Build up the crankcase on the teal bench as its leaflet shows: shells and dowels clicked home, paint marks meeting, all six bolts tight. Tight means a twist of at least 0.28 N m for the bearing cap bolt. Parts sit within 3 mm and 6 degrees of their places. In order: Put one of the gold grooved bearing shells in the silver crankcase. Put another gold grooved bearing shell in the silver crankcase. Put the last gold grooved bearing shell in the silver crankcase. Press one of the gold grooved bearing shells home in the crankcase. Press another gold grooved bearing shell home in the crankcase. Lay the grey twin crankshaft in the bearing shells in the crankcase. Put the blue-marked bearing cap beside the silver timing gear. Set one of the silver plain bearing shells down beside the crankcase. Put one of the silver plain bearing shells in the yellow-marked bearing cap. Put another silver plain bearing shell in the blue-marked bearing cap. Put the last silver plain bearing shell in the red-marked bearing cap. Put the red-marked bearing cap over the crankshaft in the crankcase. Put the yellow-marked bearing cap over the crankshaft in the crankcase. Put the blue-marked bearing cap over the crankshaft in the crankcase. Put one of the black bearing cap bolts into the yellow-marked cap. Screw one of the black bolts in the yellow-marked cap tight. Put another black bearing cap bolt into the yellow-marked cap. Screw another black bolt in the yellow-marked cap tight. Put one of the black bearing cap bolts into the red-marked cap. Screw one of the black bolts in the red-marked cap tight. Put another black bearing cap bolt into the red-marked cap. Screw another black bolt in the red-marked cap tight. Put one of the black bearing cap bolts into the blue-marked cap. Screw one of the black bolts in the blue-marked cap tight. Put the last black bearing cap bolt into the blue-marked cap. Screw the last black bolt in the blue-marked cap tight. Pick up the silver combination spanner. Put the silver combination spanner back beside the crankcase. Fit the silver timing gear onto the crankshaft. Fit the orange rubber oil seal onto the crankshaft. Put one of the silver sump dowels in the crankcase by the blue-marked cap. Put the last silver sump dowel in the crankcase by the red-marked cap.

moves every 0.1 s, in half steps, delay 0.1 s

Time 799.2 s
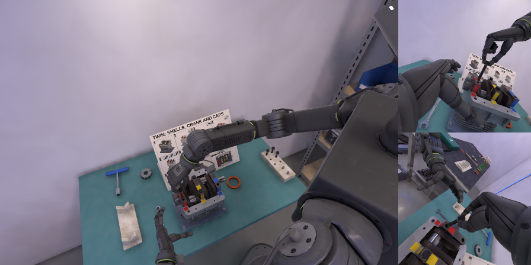C546 R471672346500600500415500447002t512530604i513551605m505538553r491536547l482535543e559634387 L468687324550535579578520441081t512525595i518396595m503396596r490396593l476399575e473618234

hold
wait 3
Rt503513495i502487495
hold
hold
R504500498
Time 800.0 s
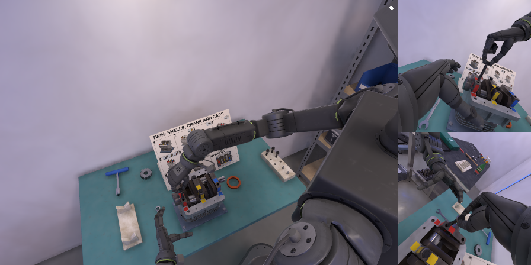C546 R471672346500600500415500447002t513530604i513551605m505538553r491536547l482535543e559634387 L468687324550535579578520441081t512525595i518396595m503396596r490396593l476399575e473618234

R504504498
R506506498
R506506498
R504504500
R504504500
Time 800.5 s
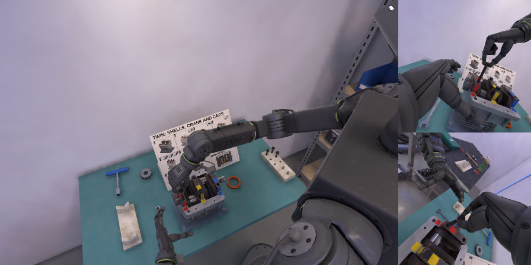C546 R472673346500600500415500447002t513530604i513551605m505538553r491536547l482535543e559634387 L468687324550535579578520441081t512525595i518396595m503396596r490396593l476399575e473618234

R502506500
R504506500
R504508500
R504510500
R504512500
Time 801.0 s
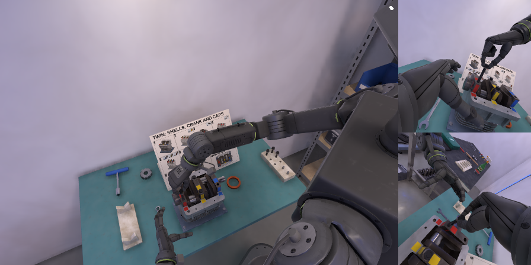C546 R472674346500600500415500447002t513530604i513551605m505538553r491536547l482535543e560635386 L468687324550535579578520441081t512525595i518396595m503396596r490396593l476399575e473618234

R504512502
R504512502
R504512502
R504512500
R504512500
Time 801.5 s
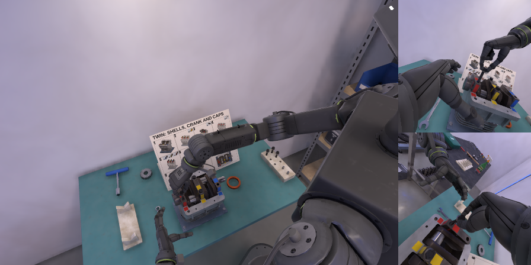C546 R472677346500600500415500447002t513530604i513551605m505538553r491536547l482535543e560636386 L468687324550535579578520441081t512525595i518396595m503396596r490396593l476399575e473618234

R504512500
R504512500
R504512500
R502512502
R502512502
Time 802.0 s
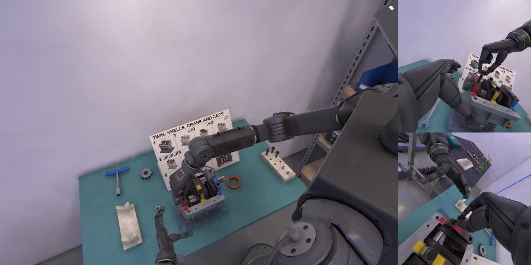C546 R472680346500600500415500447002t513530604i513551605m505538553r491536547l482535543e561636385 L468687324550535579578520441081t512525595i518396595m503396596r490396593l476399575e473618234

R502514502
R504514500
R504512500
R504512500
R504512500
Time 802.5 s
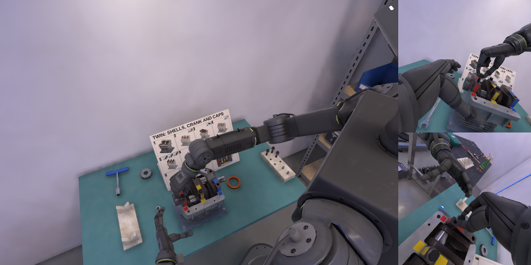C546 R472683346500600500415500447002t513530604i513551605m505538553r491536547l482535543e561637384 L468687324550535579578520441081t512525595i518396595m503396596r490396593l476399575e473618234

R504498500
R504496502
hold
R502498502
hold
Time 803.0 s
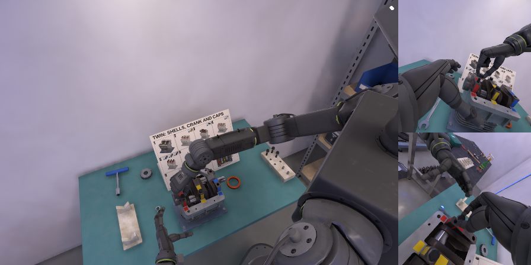C546 R472683346500600500415500447002t513530604i513551605m505538553r491536547l482535543e561637384 L468687324550535579578520441081t512525595i518396595m503396596r490396593l476399575e472619234

hold
hold
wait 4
Rt501512496
hold
R504496502
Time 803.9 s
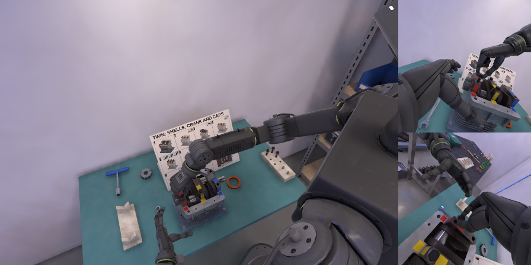C546 R472683346500600500415500447002t513530604i513551605m505538553r491536547l482535543e561637384 L468687324550535579578520441081t512525595i518396595m503396596r490396593l476399575e473618234

R504496502496500502500
R506496506490500504500
R506498506488500506500
hold
R504502500
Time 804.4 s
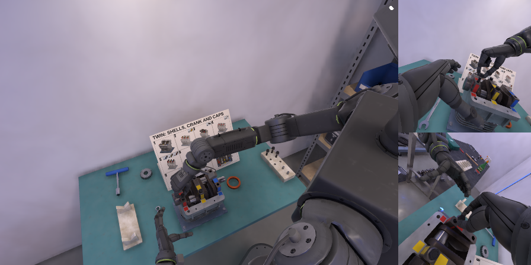C546 R472683347498600496415496447002t513530604i513551605m505538553r491536547l482535543e562638385 L468687324550535579578520441081t512525595i518396595m503396596r490396593l476399575e472618234

hold
R502504498
R502504500
R502506500
R502506500
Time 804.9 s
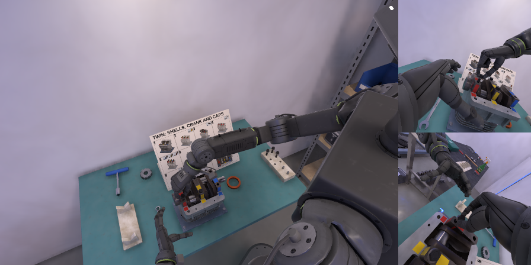C546 R472684347497600495415495447002t513530604i513551605m505538553r491536547l482535543e563639385 L468687324550535579578520441081t512525595i518396595m503396596r490396593l476399575e473618234

R502506498
R502508498
R502510498
R502510498
R502508500
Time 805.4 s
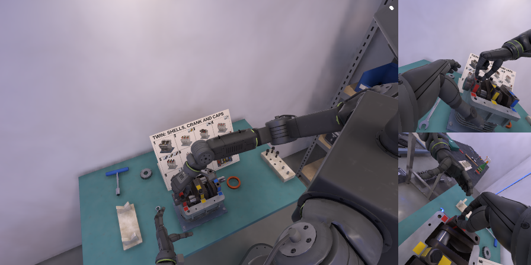C546 R472686347498600495415495447002t513530604i513551605m505538553r491536547l482535543e563639384 L468687324550535579578520441081t512525595i518396595m503396596r490396593l476399575e473618234

R504508500
R504506500
R504498500
hold
hold
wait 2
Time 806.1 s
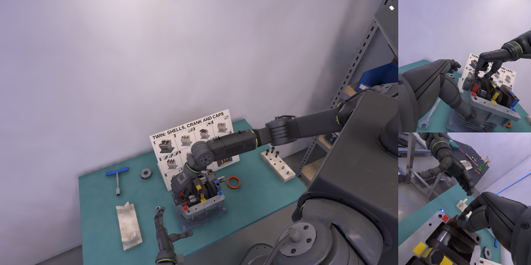C546 R472687346497600495415495447002t513530604i513551605m505538553r491536547l482535543e563639383 L468687324550535579578520441081t512525595i518396595m503396596r490396593l476399575e473618234

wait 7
R502498500504498498500
R502498500508498498500
R502498500508498496500
R502498500508500496500
hold
R504498500
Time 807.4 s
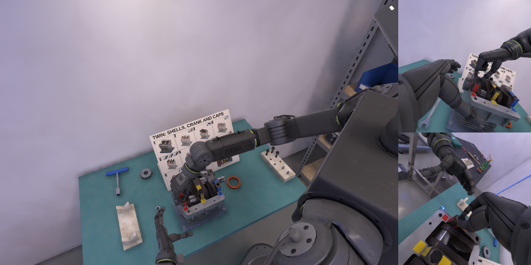C546 R472687346499600498416498446002t513530604i513551605m505538553r491536547l482535543e561638383 L468687324550535579578520441081t512525595i518396595m503396596r490396593l476399575e473618234

hold
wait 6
R504498500t501504499i501496499m500500501r500500501l500500501
Rt500496500i500504500m500500502
Rt499495500i501504500r500499502l500499502
Rt495497500i504503500m500500502r500499502
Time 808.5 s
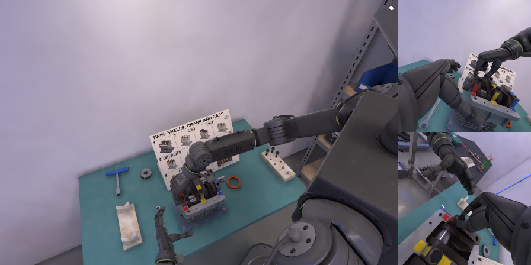C546 R472687346500600500415500447005t513528604i513553605m505538554r492536548l482535543e561638383 L468687324550535579578520441081t512525595i518396595m503396596r490396593l476399575e473618234

Rt491501500i508499500m500500502
Rt490504500i510496500r500500502l501500501
Rt494506500i507495500m500500502
Rt500507499i501493499
Rt506509499i496491498l500500501
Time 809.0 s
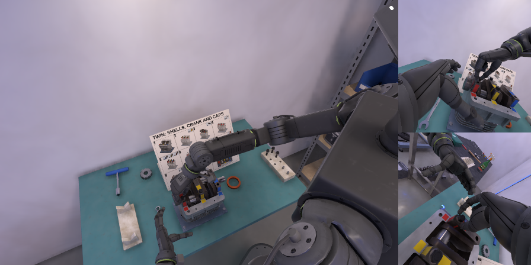C546 R472687346500600500415500447002t502530604i524551605m505538557r492535551l482534545e561638383 L468687324550535579578520441081t512525595i518396595m503396596r490396593l476399575e473618234

Rt508510498i495490497r500500501
Rt508506499i496493498
Rt508506499m500500501
Ri496493497
Rt508507498
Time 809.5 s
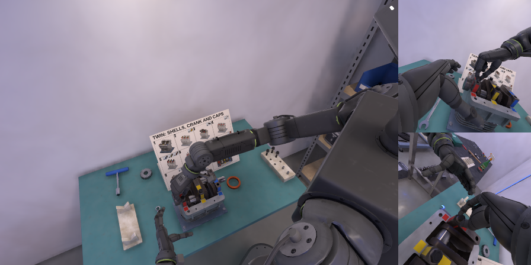C546 R472687346500600500415500447000t506532604i521549605m505538558r492535552l482534546e561638383 L468687324550535579578520441081t512525595i518396595m503396596r490396593l476399575e473618234

Rt509507497i496492496
Rt509508497
Ri497491496
Rt507510497l500500501
Rt506511496i499490497
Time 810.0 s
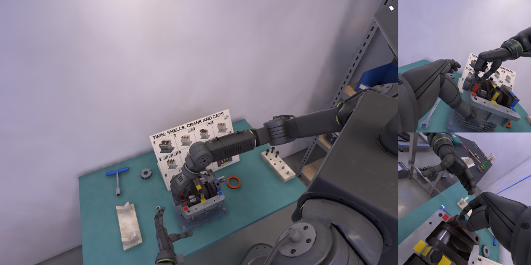C546 R472687346500600500415500447002t511530604i515551605m505538558r492535552l482534546e561638383 L468687324550535579578520441081t512525595i518396595m503396596r490396593l476399575e473618234

Rt503499499i499501500
Rt502496500i498504500
Rt502495500
Rt497497500i502502500
Rt492500500i507500500
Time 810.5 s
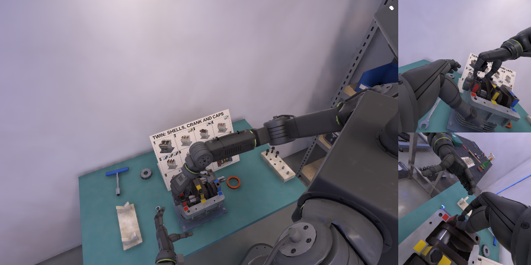C546 R472687346500600500415500447008t514526604i513555605m505538558r492535552l482534547e561638383 L468687324550535579578520441081t512525595i518396595m503396596r490396593l476399575e472618234

Rt489504500i510497500
Rt490505500i509495500
Rt497507499i504494499
Rt503509499i498492498
Rt508510498i495490497
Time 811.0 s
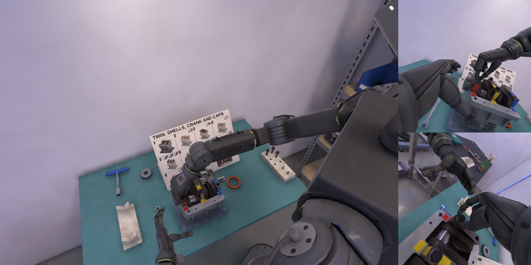C546 R472687346500600500415500447000t502531604i524549605m505538558r492535552l482534547e561638383 L468687324550535579578520441081t512525595i518396595m503396596r490396593l476399575e473618234

Rt509506499
Ri496493498
R504500500t508506499
Rt508507498i496493497
R504500500t508507498
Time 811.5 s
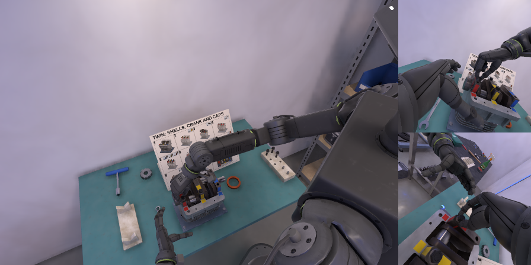C546 R472687346500600500415500447000t506532604i520549605m505538558r492535552l482534547e561638383 L468687324550535579578520441081t512525595i518396595m503396596r490396593l476399575e473618234

Rt509508497i496492496
Rt509509497
hold
Rt507510496i499490497
Rt504500499i499500500
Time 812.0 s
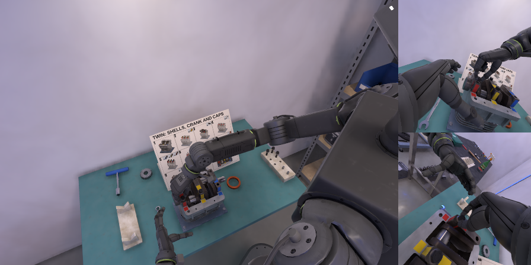C546 R472687346500600500415500447002t510530604i515551605m505538558r492535552l482534547e561638383 L468687324550535579578520441081t512525595i518396595m503396596r490396593l476399575e473618234

Rt503497500i499502500
Rt502495500i499504500
Rt499497500i500503500
Rt494499500i505501500
Rt490502500i509498500
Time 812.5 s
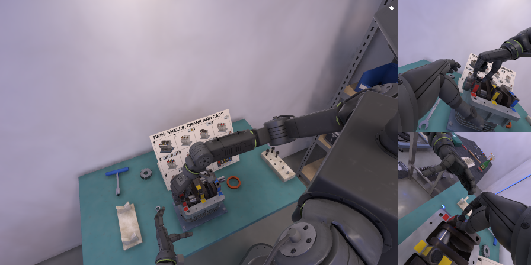C546 R472687346500600500415500447008t513525604i513555605m505538558r492535552l482534547e561638383 L468687324550535579578520441081t512525595i518396595m503396596r490396593l476399575e472618234

Rt489505500i510495500
Rt494506499i506494499
Rt501508499i500493498
Rt507510499i496491498
Rt508510498i495490497
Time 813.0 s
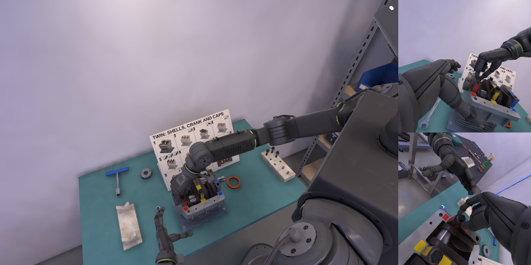C546 R472687346500600500415500447000t503532604i523548604m505538558r492535552l482534547e561638383 L468687324550535579578520441081t512525595i518396595m503396596r490396593l476399575e473618234

Rt509506499i496493498
hold
Rt509506498i497493497
Rt509507498i497493497
Rt509508497i496493497
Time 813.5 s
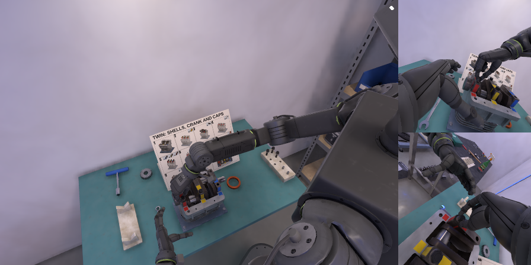C546 R472687346500600500415500447000t506532604i520548605m505538558r492535552l482534547e561638383 L468687324550535579578520441081t512525595i518396595m503396596r490396593l476399575e473618234

Rt509509497
Ri497491496
Rt507510496
Rt506511496i499490497
Rt503499500i499501500
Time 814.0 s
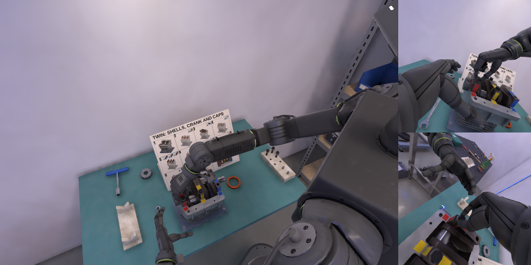C546 R472687346500600500415500447002t512530604i514551605m505538558r492535552l482534547e561638383 L468687324550535579578520441081t512525595i518396595m503396596r490396593l476399575e473618234

Rt502496500i499504500
Rt501496500
Rt496497500i503502500
Rt491500500i507500500
Rt489504500i510497500
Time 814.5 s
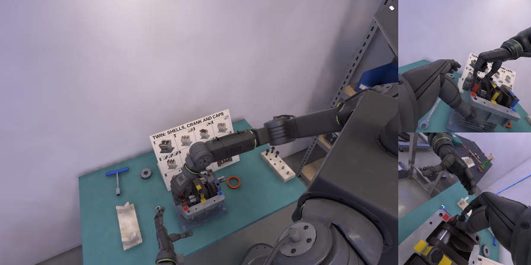C546 R472687346500600500415500447008t512526604i515555605m505538558r492535552l482534547e561638383 L468687324550535579578520441081t512525595i518396595m503396596r490396593l476399575e473618234

Rt492506500i508495500
Rt498507499i503493499
Rt504509499i497491498
Rt508510498i495490497
Rt509506499i496493498
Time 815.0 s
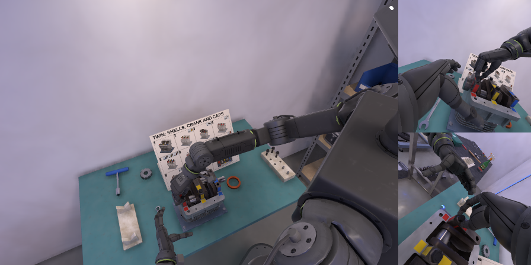C546 R472687346500600500415500447000t504533604i522548604m505538558r492535552l482534547e561638383 L468687324550535579578520441081t512525595i518396595m503396596r490396593l476399575e473618234

hold
Rt509506498i497493497
Ri496493497
Rt508508497
Rt508509497i496492497
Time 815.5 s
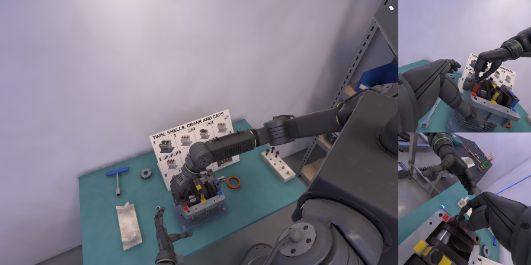C546 R472687346500600500415500447000t507531604i519549605m505538558r492535552l482534547e561638383 L468687324550535579578520441081t512525595i518396595m503396596r490396593l476399575e473618234

Rt508510497
Rt508510496
hold
Rt503500500i499500500
Rt502497500i498503500
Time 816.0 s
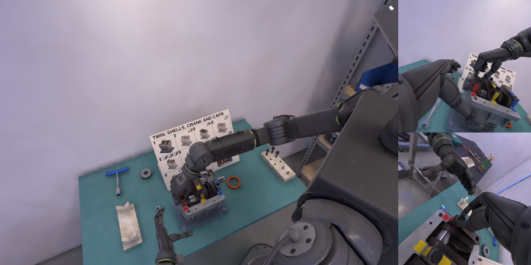C546 R472687346500600500415500447002t512529604i514551605m505538558r492535552l482534547e561638383 L468687324550535579578520441081t512525595i518396595m503396596r490396593l476399575e472618234

Rt502496500i499504500
Rt498497499i501503499
R502500500t493499499i506501499
Rt489502500i509498500
Rt490505500i510495500
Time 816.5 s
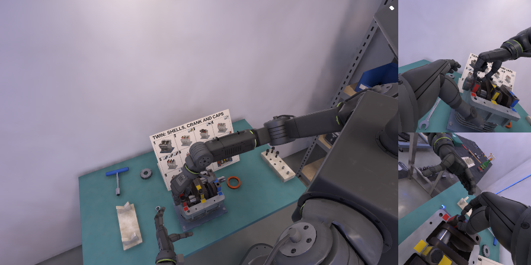C546 R472687346500600500415500447008t509526604i517555605m505538558r492535552l482534547e561638383 L468687324550535579578520441081t512525595i518396595m503396596r490396593l476399575e473618234

Rt495506500i505494500
Rt502508499i499492498
Rt507510499i495490498
Rt508510498i495490497
Rt509506499i496493498
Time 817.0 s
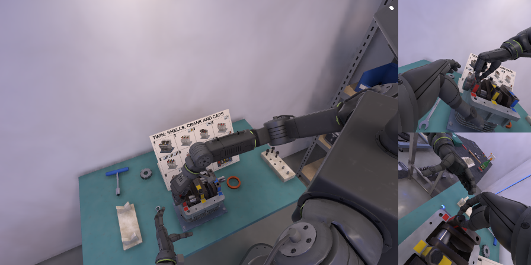C546 R472687346500600500415500447000t504533604i522548604m505538558r492535552l482534547e561638383 L468687324550535579578520441081t512525595i518396595m503396596r490396593l476399575e473618234

Ri497494497
Rt509506498i497494497
Rt509508498i497493497
Rt509508497i496492497
hold
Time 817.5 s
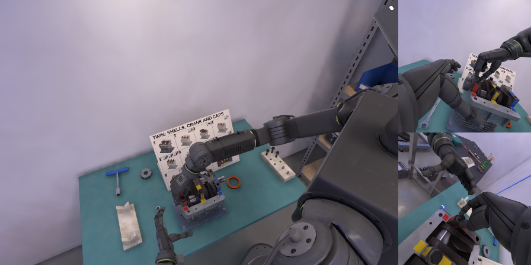C546 R472687346500600500415500447000t507531604i518550605m505538558r492535552l482534547e561638383 L468687324550535579578520441081t512525595i518396595m503396596r490396593l476399575e473618234

Rt508510496i497491496
hold
hold
Rt503498500i499502500
Rt502495500i499505500
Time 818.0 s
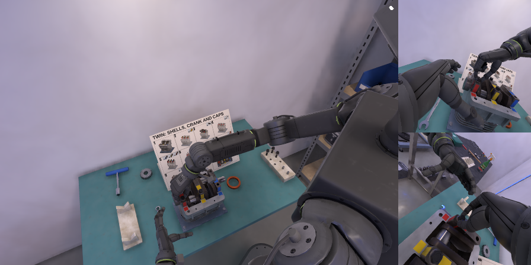C546 R472687346500600500415500447002t512529604i513551605m505538558r492535552l482534547e561638383 L468687324550535579578520441081t512525595i518396595m503396596r490396593l476399575e472618234

Rt501496500i500504500
Rt495498500i504502500
Rt491502500i509499500
Rt489505500i510496500
Rt493506500i507494500
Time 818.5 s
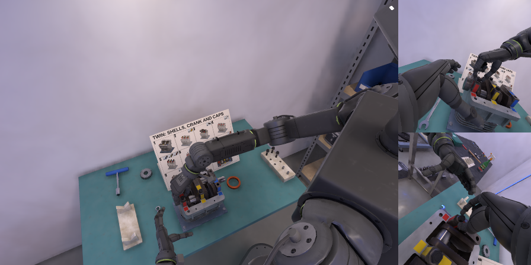C546 R472687346500600500415500447007t507526604i519555605m505538558r492535552l482534547e561638383 L468687324550535579578520441081t512525595i518396595m503396596r490396593l476399575e473618234

Rt499507499i501493499
Rt505509499i496491498
Rt508510498i495490497
Rt509506499i496493498
hold
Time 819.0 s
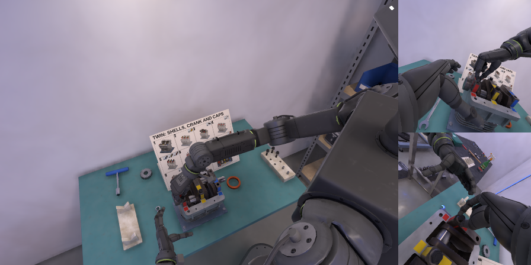C546 R472687346500600500415500447000t504533604i521548605m505538558r492535552l482534547e561638383 L468687324550535579578520441081t512525595i518396595m503396596r490396593l476399575e473618234

Rt509506498i497493497
Ri497493497
Rt509508497i496493496
hold
Rt509510497i497491497
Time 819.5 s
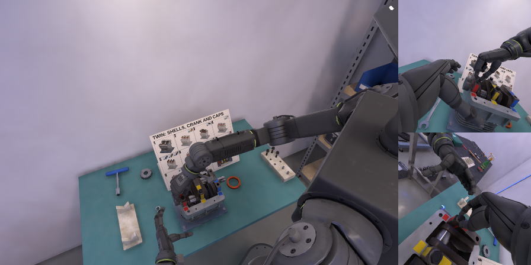C546 R472687346500600500415500447001t508530604i517550605m505538558r492535552l482534547e561638383 L468687324550535579578520441081t512525595i518396595m503396596r490396593l476399575e473618234

hold
Rt507511496i499490497
Rt503499500i498501500
Rt502496499i498504499
Rt501496499
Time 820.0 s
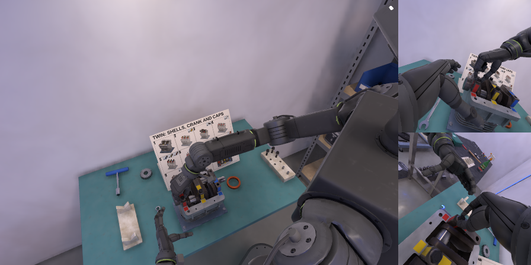C546 R472687346500600500415500447004t513528605i513552605m505538558r492535552l482534547e561638383 L468687324550535579578520441081t512525595i518396595m503396596r490396593l476399575e473618234

Rt497497500i502503500
Rt493500500i507500500
Rt489503500i510497500
Rt490505500i509495500
Rt496507500i503494500
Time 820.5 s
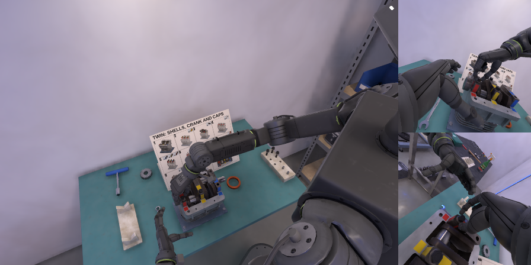C546 R472687346500600500415500447006t505527604i521553605m505538558r492535552l482534547e561638383 L468687324550535579578520441081t512525595i518396595m503396596r490396593l476399575e473618234

Rt503509499i498492498
Rt508511498i495490497
Rt510507499
Ri497493498
Ri497493498
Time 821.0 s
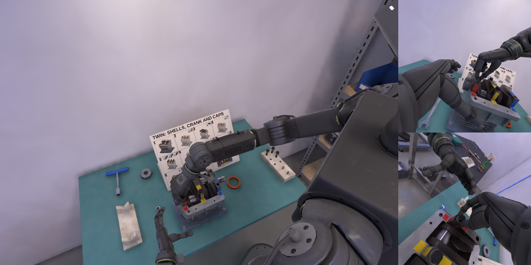C546 R472687346500600500415500447000t505533604i521548605m505538558r492535552l482534547e561638383 L468687324550535579578520441081t512525595i518396595m503396596r490396593l476399575e473618234

Rt508507498i496493497
Rt509507497
Rt509508497i497492497
Rt509509496i497491496
hold
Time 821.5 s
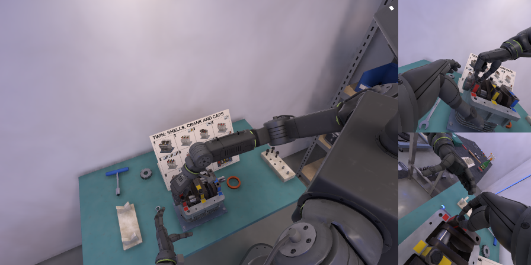C546 R472687346500600500415500447001t509530604i517550605m505538558r492535552l482534547e561638383 L468687324550535579578520441081t512525595i518396595m503396596r490396593l476399575e473618234

Rt507511496
Rt503500500i499500500
Rt502498500i499503500
Rt502496500i499504500
Rt500497500i501503500
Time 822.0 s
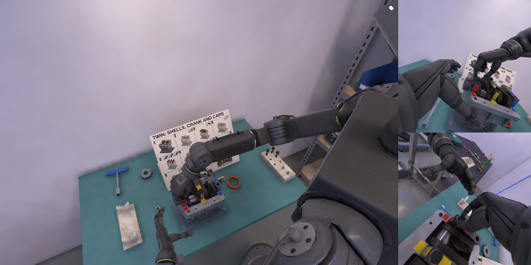C546 R472687346500600500415500447005t513528604i513553605m505538558r492535552l482534547e561638383 L468687324550535579578520441081t512525595i518396595m503396596r490396593l476399575e473618234

Rt495499500i505501500
Rt490502500i509498500
Rt489505500i509496500
Rt494506499i506495499
Rt501508499i500493499
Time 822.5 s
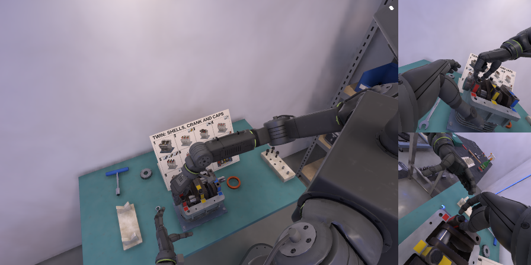C546 R472687346500600500415500447004t503528605i523552605m505538558r492535552l482534547e561638383 L468687324550535579578520441081t512525595i518396595m503396596r490396593l476399575e473618234

Rt507510499i496490498
Rt508510498i495490497
Rt509506499i496493498
hold
Rt509506498i497493497
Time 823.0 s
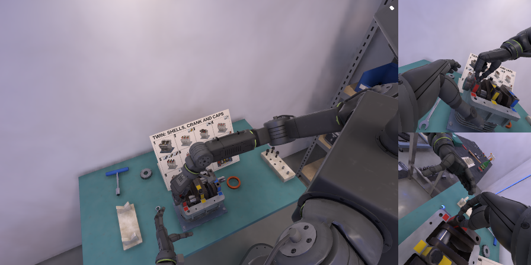C546 R472687346500600500415500447000t504533604i521548605m505538558r492535552l482534547e561638383 L468687324550535579578520441081t512525595i518396595m503396596r490396593l476399575e473618234

R504500500i497493497
Rt508508497i496492497
Rt508509497
Rt509510496i497491496
hold
